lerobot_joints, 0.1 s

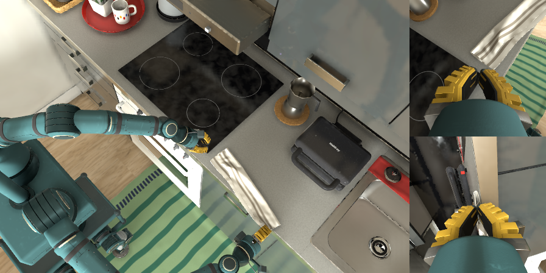R joints -85 -84 -94 72 160 -18 5, 551 -699 915, 98 -5 -20, -20 1 -98, 0. L joints -58 73 -33 72 69 16 98, 619 -321 974, 50 -50 -70, -85 -45 -29, 6. Torso joints 107. Camera 170 -710 2226, 34 30 -89, 71 -71 3
{"right_j1.pos": -85.0, "right_j2.pos": -83.5, "right_j3.pos": -93.6, "right_j4.pos": 72.3, "right_j5.pos": 159.8, "right_j6.pos": -18.1, "right_j7.pos": 5.3, "right_grip.pos": 0, "left_j1.pos": -58.1, "left_j2.pos": 73.2, "left_j3.pos": -33.4, "left_j4.pos": 71.7, "left_j5.pos": 68.6, "left_j6.pos": 16.1, "left_j7.pos": 98.1, "left_grip.pos": 7, "t1.pos": 106.6}

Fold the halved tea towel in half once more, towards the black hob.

{"right_j1.pos": -85.0, "right_j2.pos": -82.6, "right_j3.pos": -93.5, "right_j4.pos": 72.8, "right_j5.pos": 159.3, "right_j6.pos": -17.9, "right_j7.pos": 6.7, "right_grip.pos": 0, "left_j1.pos": -57.9, "left_j2.pos": 84.3, "left_j3.pos": -43.4, "left_j4.pos": 55.2, "left_j5.pos": 66.9, "left_j6.pos": 26.7, "left_j7.pos": 122.9, "left_grip.pos": 8, "t1.pos": 106.1}
